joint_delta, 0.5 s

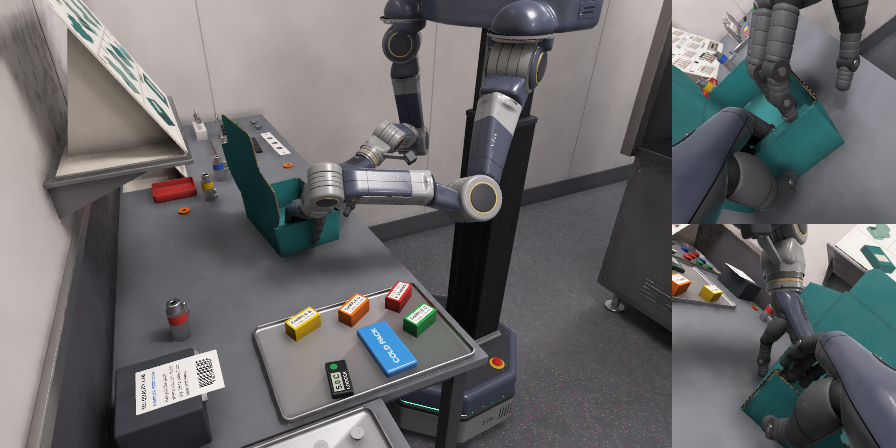R joints 39 -8 -83 108 -37 -45 31, 429 72 66, 48 18 -86, 81 29 52, 52, tips 15 16 124, 22 89 125, 4 78 125, -13 78 122, -27 80 109. L joints 26 45 -44 66 73 -90 -76, 511 98 28, 0 -12 -99, 5 99 -12, 6, tips 14 -39 122, 21 -61 125, 4 -60 124, -12 -59 121, -27 -58 110. Torso joints 604. Base. Camera 840 926 570, -37 -79 -50, -89 45 -4

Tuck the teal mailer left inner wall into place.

R535514464482516477503485t500501500i498473499m500500500r500500500l500499500 L499503501498502498501499t500501500i500499500m500499500r500500500l500500500 T499 B500500500
